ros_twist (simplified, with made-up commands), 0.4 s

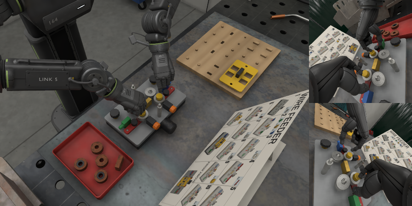R 541 -65 100, 2 2 -100, 74 67 3, 16, tips 13 19 104, 13 59 106, 5 36 62, -8 34 55, -18 33 50. L 529 51 113, 0 0 -100, -84 55 0, 17, tips 13 -19 104, 13 -60 106, 6 -37 63, -9 -34 55, -18 -33 50. Base. Camera 905 -339 778, -41 40 -82, 70 71 0

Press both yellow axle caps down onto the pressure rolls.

right_twist: {linear: {x: -0.049, y: -0.041, z: 0.053}, angular: {x: -0.02, y: 0.03, z: 0.44}}
right_gripper: {position: 0.025}
right_thumb: {thumb_x: -0.001, thumb_y: -0.014, thumb_z: 0.000}
right_index: {index_x: 0.001, index_y: 0.003, index_z: -0.003}
right_middle: {middle_x: 0.000, middle_y: 0.000, middle_z: 0.000}
right_ring: {ring_x: 0.000, ring_y: 0.000, ring_z: 0.000}
right_little: {little_x: 0.000, little_y: 0.000, little_z: 0.000}
left_twist: {linear: {x: -0.076, y: 0.048, z: 0.021}, angular: {x: -0.02, y: -0.01, z: 0.40}}
left_gripper: {position: 0.024}
left_thumb: {thumb_x: 0.000, thumb_y: 0.005, thumb_z: 0.000}
left_index: {index_x: 0.000, index_y: -0.005, index_z: 0.000}
left_middle: {middle_x: 0.000, middle_y: 0.000, middle_z: 0.000}
left_ring: {ring_x: 0.000, ring_y: 0.000, ring_z: 0.000}
left_little: {little_x: 0.000, little_y: 0.000, little_z: 0.000}
cmd_vel: {linear: {x: 0.000, y: 0.000}, angular: {z: 0.000}}
